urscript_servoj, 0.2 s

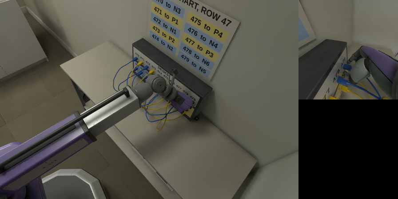R joints -5 96 182 -37 -59 103, 865 -21 162, 60 15 -78, 23 -97 -1, 9, tips 13 28 121, 15 71 123, 7 33 76, -8 29 70, -18 31 62. Torso joints 542. Base. Camera 419 -312 873, 33 46 -82, 85 -52 5
servoj([-0.0813, 1.6759, 0.182, -0.6387, -1.0323, 1.8057])
rq_move(231)
set_thumb([0.013, 0.028, 0.121])
set_index([0.015, 0.071, 0.123])
set_middle([0.007, 0.033, 0.076])
set_ring([-0.008, 0.029, 0.070])
set_little([-0.018, 0.031, 0.062])
set_torso([0.542])
set_base([0.000, 0.000, 0.0000])

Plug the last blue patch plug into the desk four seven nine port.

servoj([-0.0767, 1.6969, 0.174, -0.6287, -1.0465, 1.7870])
rq_move(214)
set_thumb([0.015, 0.024, 0.121])
set_index([0.015, 0.073, 0.123])
set_middle([0.007, 0.035, 0.080])
set_ring([-0.008, 0.030, 0.073])
set_little([-0.018, 0.032, 0.065])
set_base([0.000, 0.000, 0.0003])
